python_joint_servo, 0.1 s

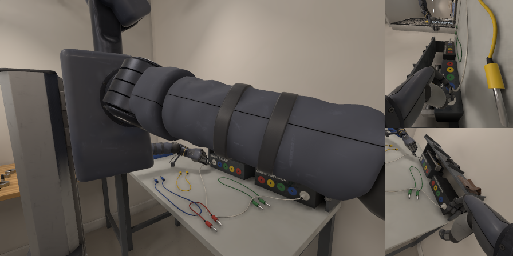R joints 60 66 -71 88 117 -39 -51, 582 -300 153, 17 20 -96, 61 75 26, 53, tips 15 12 124, 21 81 126, 4 81 125, -12 82 122, -27 84 109. L joints 10 40 -10 76 -66 47 46, 592 323 48, 79 -14 -60, -6 95 -31, 1, tips 15 -36 123, 16 -59 125, 7 -45 63, -10 -43 55, -22 -42 50. Torso joints 781. Base. Camera -24 -542 432, 51 85 -15, 86 -52 -2
right.servo_j([1.039, 1.146, -1.242, 1.531, 2.039, -0.678, -0.893])
right.gripper.move(0.053)
right.move_thumb(0.015, 0.012, 0.124)
right.move_index(0.021, 0.081, 0.126)
right.move_middle(0.004, 0.081, 0.125)
right.move_ring(-0.012, 0.082, 0.122)
right.move_little(-0.027, 0.084, 0.109)
left.servo_j([0.180, 0.695, -0.174, 1.331, -1.150, 0.823, 0.803])
left.gripper.move(0.001)
left.move_thumb(0.015, -0.036, 0.123)
left.move_index(0.016, -0.059, 0.125)
left.move_middle(0.007, -0.045, 0.063)
left.move_ring(-0.010, -0.043, 0.055)
left.move_little(-0.022, -0.042, 0.050)
torso.move(0.781)
base.move(0.000, 0.000, 0.000)

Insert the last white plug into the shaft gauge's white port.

right.gripper.move(0.054)
left.servo_j([0.199, 0.691, -0.180, 1.311, -1.151, 0.829, 0.800])
left.gripper.move(0.000)
left.move_thumb(0.016, -0.049, 0.118)
left.move_index(0.018, -0.044, 0.119)
left.move_ring(-0.010, -0.043, 0.056)
